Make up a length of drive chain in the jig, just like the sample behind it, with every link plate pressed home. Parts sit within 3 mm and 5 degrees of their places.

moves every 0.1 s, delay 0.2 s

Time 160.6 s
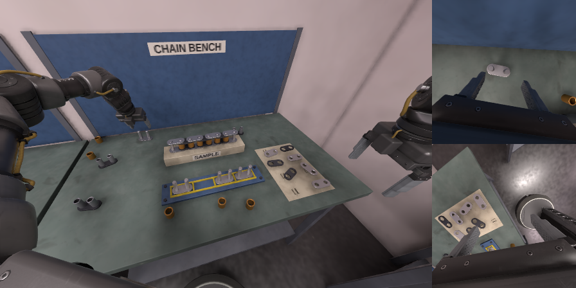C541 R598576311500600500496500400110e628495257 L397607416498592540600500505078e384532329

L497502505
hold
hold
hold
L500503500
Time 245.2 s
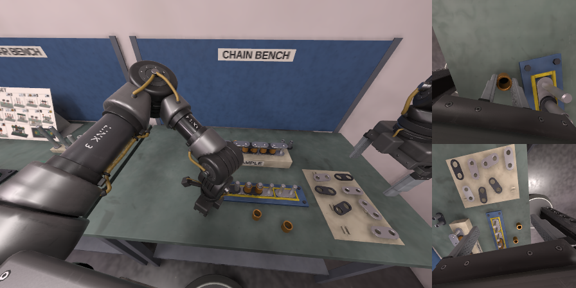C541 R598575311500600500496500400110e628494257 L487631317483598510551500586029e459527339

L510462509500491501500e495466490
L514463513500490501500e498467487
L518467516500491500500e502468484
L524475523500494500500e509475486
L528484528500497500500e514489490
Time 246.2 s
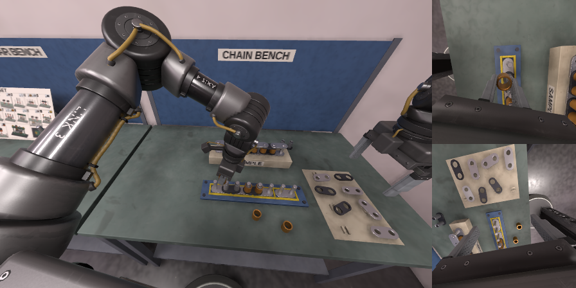C541 R598575311500600500496500400110e628494257 L506610335480598506535501593029e466510330

L501513501
L500510500
L500506500
L499503499500499500500
hold
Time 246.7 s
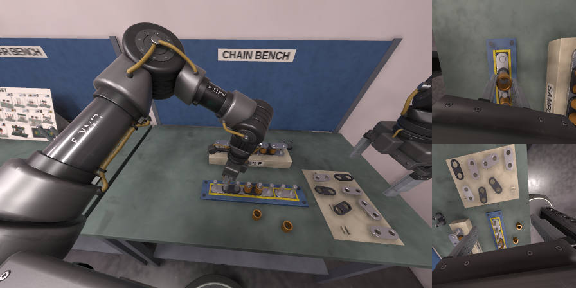C541 R598575311500600500496500400110e628494257 L507615336481598507536501593029e468515331

hold
hold
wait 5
L500500501
L501501501
L501502500
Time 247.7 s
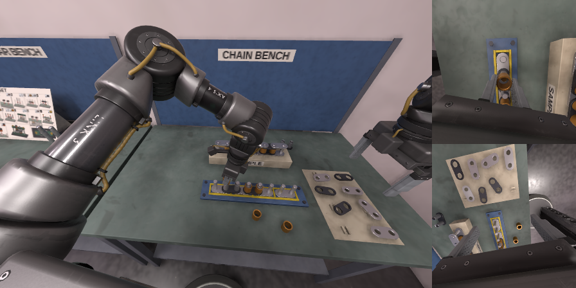C540 R598575311500600500496500400110e628494257 L507615336481598506535501594029e468515331

L501503500500501500500
L500504500
L500505500
L500505500
L500504500
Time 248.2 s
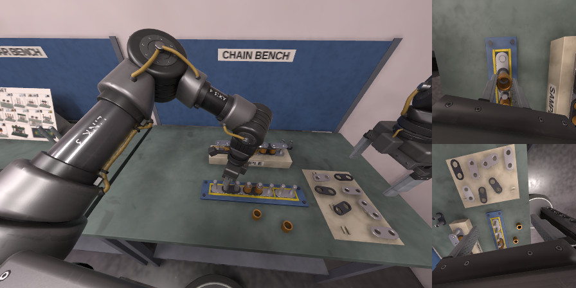C540 R598575311500600500496500400110e628494257 L508618336481598507536501593029e469516332

L500504500
L499504499
L499503499
L500503499
L500503500
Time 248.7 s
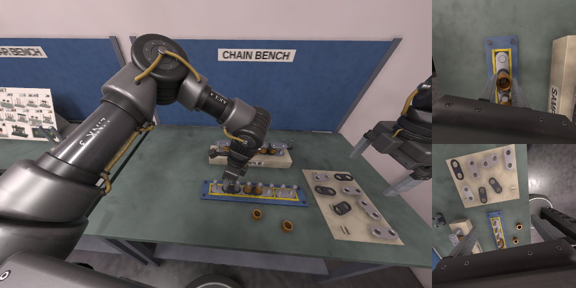C540 R598575311500600500496500400110e628494257 L507620336481598507536501593029e469518332

L500502500
hold
hold
L500501500
L500503500
L500506500
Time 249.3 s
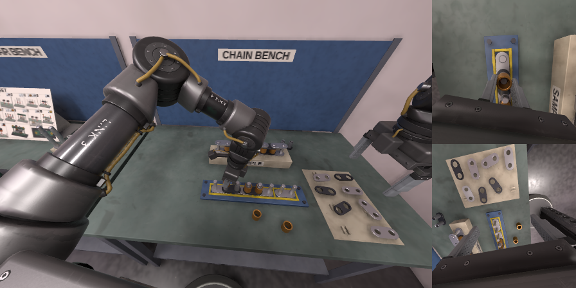C540 R598575311500600500496500400110e628494257 L507621336481598507536501593029e469519332

L500508500
L500510499
L500510499
L500510500
L500509500
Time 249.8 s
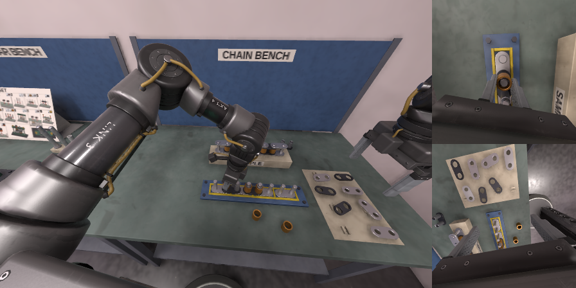C540 R598575311500600500496500400110e628494257 L507625336481598506536501593029e470522333

L500506500
L500504500
hold
hold
hold
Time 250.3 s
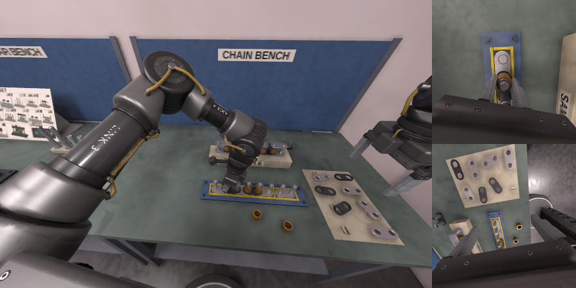C540 R598575311500600500496500400110e628495257 L507628336481598507536501593029e471524334

L500500500500500500515
L500500500500500500510
hold
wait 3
L500496500
L500490500
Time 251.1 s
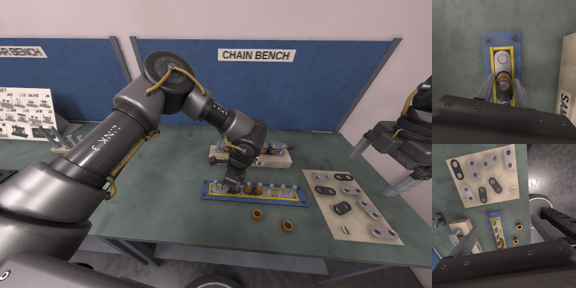C540 R598575311500600500496500400110e628495257 L508628336481598507536501593039e471525334

L500482500e498484495
L500476500
L496473504
L490474509500500500503
L482477518
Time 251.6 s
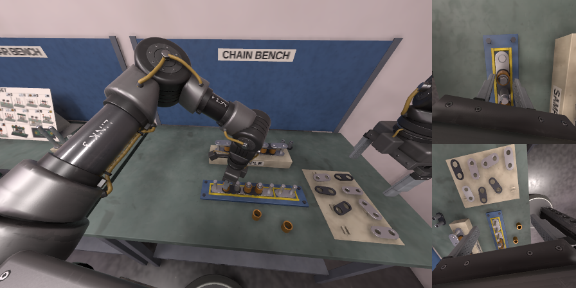C540 R598575311500600500496500400110e628494257 L507619337481598507536500593039e469517332

L476479525499500500506
L470481530
L469482532
L470483533500501500500e476487500
L473484533500503500503
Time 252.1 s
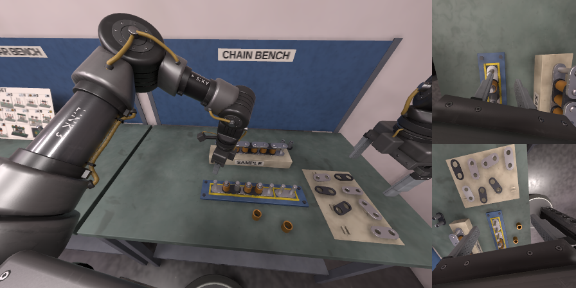C541 R598575311500600500496500400110e628494257 L495608349481598506536501593045e456510333

L478489532500507500500
L484493530500512500500
L489496529500515500500
L492498528500517499500
L492500527500517499500e491508505
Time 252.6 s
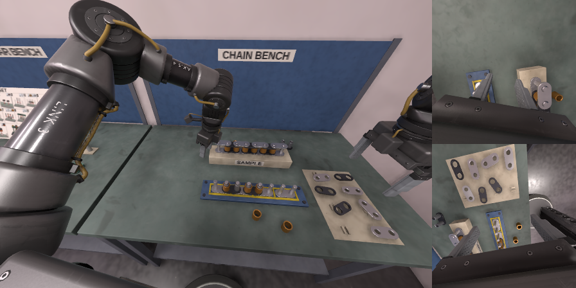C541 R598575311500600500496500400110e628495257 L485603365482598508549502587048e449507333

L491500527500517499500e490509506
L491500527500518499500e491510506
L491499528500518499500e492510506
L492500527499518499500e492512507
L492500527500517499500e494512506
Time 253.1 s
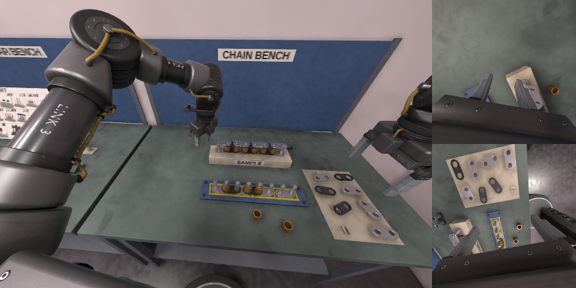C540 R598575311500600500496500400110e628494257 L481603381488599512576502565048e444511336

L491501527500517499500e496510505
L491500528500518499500e498511505
L492499527500518499500e500511505
L492501526500517499500e501514505
L493501526500517499500e504515505
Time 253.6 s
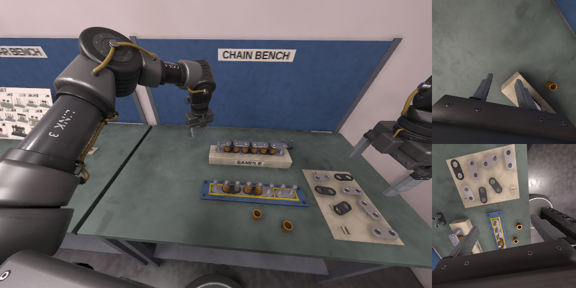C540 R598575311500600500496500400110e628494257 L477603393493599513591501542048e443517339

L493501524499516499500e506515505
L495500518500512500500e506512504
L496499512500508500500e504508503
Le502504501
hold
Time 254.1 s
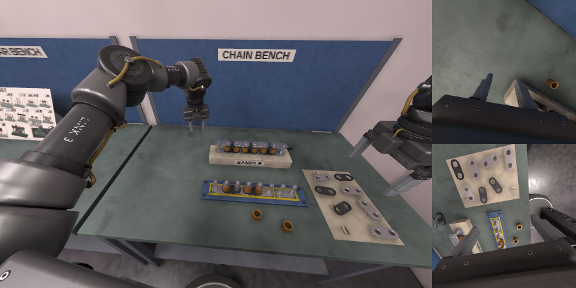C541 R598575311500600500496500400110e628495257 L474603404497599514598500519048e445524341

L500500500
hold
hold
B500500496
B500500483
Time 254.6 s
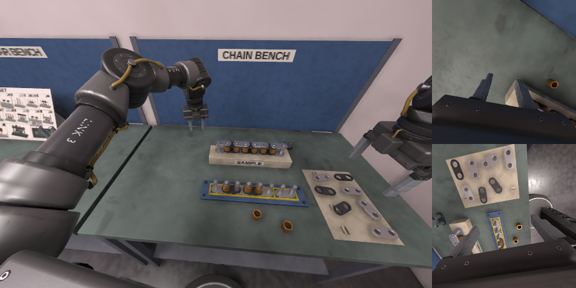C540 R598575311500600500496500400110e628495257 L474603404497599514598500518048e446524341

R501500499 L501500500 B500500464
L503499499500501500500 B500500449
B500500440
R502500498 L503498499 B500500439
B500500444
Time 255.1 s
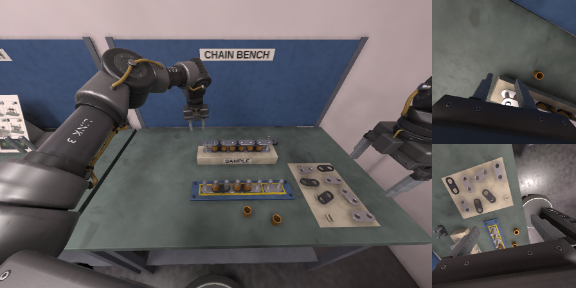C541 R598575311500600500496500400110e628495257 L474603404498599513598500518048e446524341

B500500456
L497501500 B500500472
R498500501
R498500502 L497501501
hold
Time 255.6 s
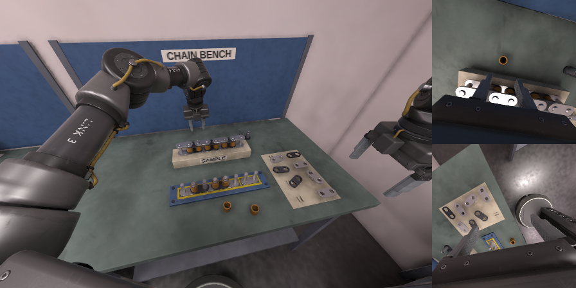C540 R598575311499600500496500400110e628495257 L474603404497599514598500518048e446524341

hold
L500499499
hold
hold
hold
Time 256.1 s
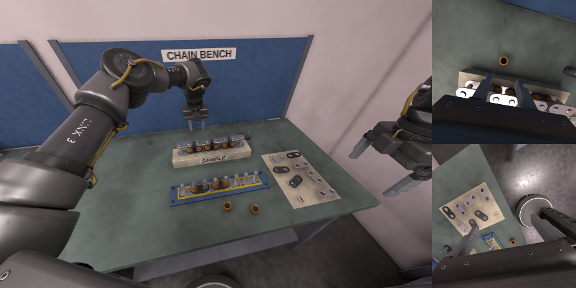C540 R598575311500600500496500400110e628495257 L474603404498599514598500518048e445524341

L499504503
L499508507
L499515513
L498521517e519529504
L498525515e518532504
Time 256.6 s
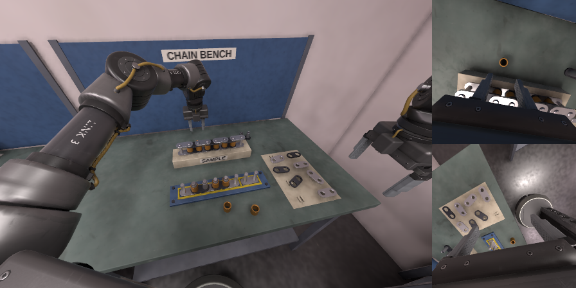C540 R598575311500600500496500400110e628495257 L474607408498599513598500518048e448528342

L498525511
L499523506
L500520502
L500515500
L500510500
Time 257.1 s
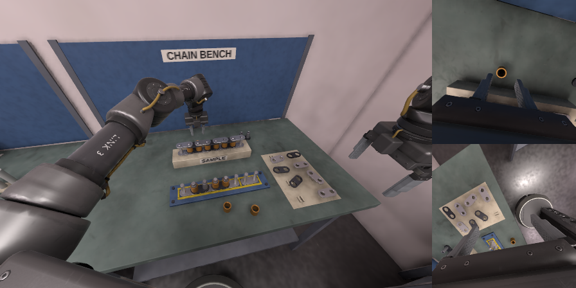C540 R598575311500600500496500400110e628495257 L473618412498599513598500518048e455541343

L500506500
hold
hold
hold
hold
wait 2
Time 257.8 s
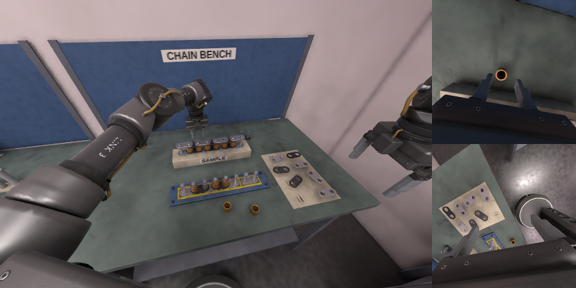C540 R598575311500600500496500400110e628495257 L473621412498599513598500518048e455542343

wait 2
L499502500
L499505500
L498510500
L498513500
L498516499
L498517499
L498516499
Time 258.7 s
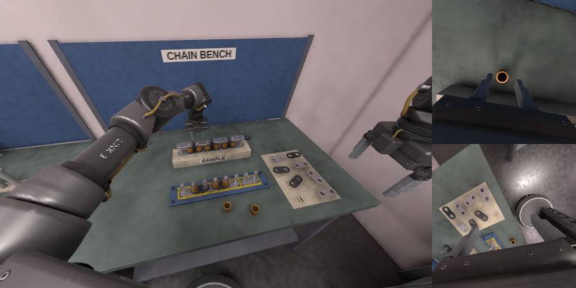C540 R598575311500600500496500400110e628495257 L472627412498599513598500518048e454545343

L498514499
L499511499
L499507500
L500503500
L500501500
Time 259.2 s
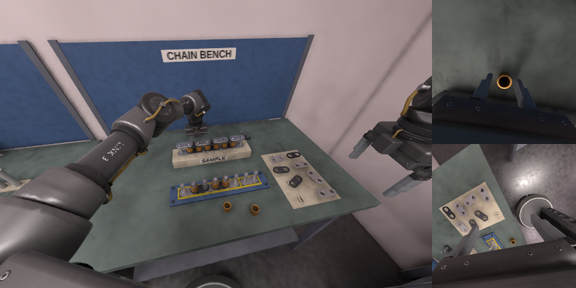C540 R598575311500600500496500400110e628495257 L472633411498599513598500518048e453549344

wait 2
L500500500500500500460
L500500500500500500460
L500500500500500500460
L500500500500500500463
hold
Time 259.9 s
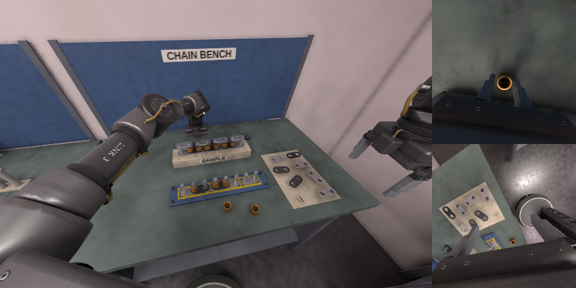C540 R598575311500600500496500400110e628495257 L472633412498599513598500518030e453550344

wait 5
L500495500
L500489499
L500478499
L500470498
L500465499
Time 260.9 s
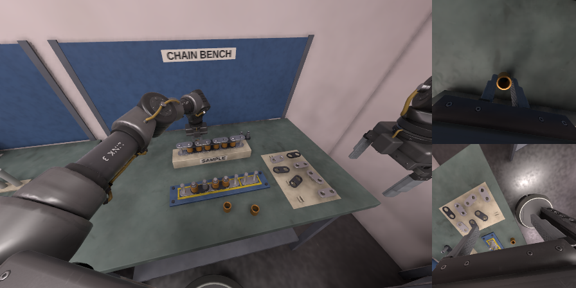C541 R598575311500600500496500400110e628495257 L472631411498599513598500518029e452546343

L500464498
L500463495
L501463490
L502463484500499500500
L503466479500497500500
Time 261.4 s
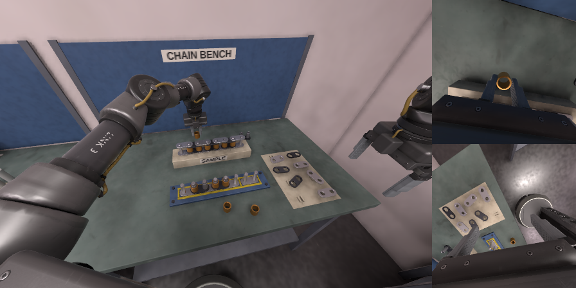C541 R598575311500600500496500400110e628495257 L472611409498599514598500518029e449533342

L504474475500493500500
L505484473499489500500
L506493472499486500500e484486496
L506498472500484500500e487486496
L506499470500483500500e490486495
